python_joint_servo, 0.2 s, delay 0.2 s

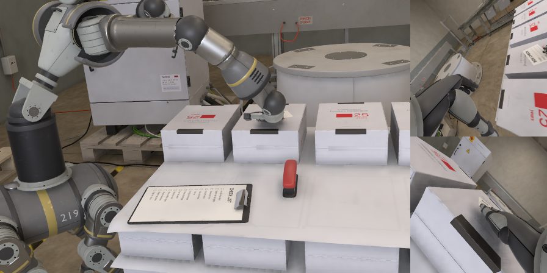R joints -39 115 22 68 21 49 53, 659 -464 681, 15 19 -97, 59 77 24, 25, tips 46 87 62, 23 120 81, 4 129 85, -15 122 82, -33 101 74. L joints 123 7 -75 118 52 -115 97, 590 -94 927, 0 0 -100, -100 0 0, 81, tips 13 10 103, 18 -89 104, 3 -89 105, -11 -90 102, -24 -88 86. Torso joints 86. Camera -294 -1655 1222, 48 81 -33, 84 -54 -9
right.servo_j([-0.687, 2.001, 0.381, 1.191, 0.363, 0.854, 0.933])
right.gripper.move(0.025)
right.move_thumb(0.046, 0.087, 0.062)
right.move_index(0.023, 0.120, 0.081)
right.move_middle(0.004, 0.129, 0.085)
right.move_ring(-0.015, 0.122, 0.082)
right.move_little(-0.033, 0.101, 0.074)
left.servo_j([2.147, 0.115, -1.304, 2.064, 0.912, -2.013, 1.688])
left.gripper.move(0.081)
left.move_thumb(0.013, 0.010, 0.103)
left.move_index(0.018, -0.089, 0.104)
left.move_middle(0.003, -0.089, 0.105)
left.move_ring(-0.011, -0.090, 0.102)
left.move_little(-0.024, -0.088, 0.086)
torso.move(0.086)

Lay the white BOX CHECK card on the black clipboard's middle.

right.servo_j([-0.677, 1.995, 0.369, 1.196, 0.352, 0.851, 0.936])
right.gripper.move(0.021)
right.move_thumb(0.046, 0.088, 0.062)
right.move_index(0.023, 0.121, 0.081)
right.move_middle(0.005, 0.123, 0.091)
right.move_ring(-0.015, 0.121, 0.081)
right.move_little(-0.033, 0.103, 0.071)
left.servo_j([2.148, 0.114, -1.303, 2.063, 0.912, -2.013, 1.688])
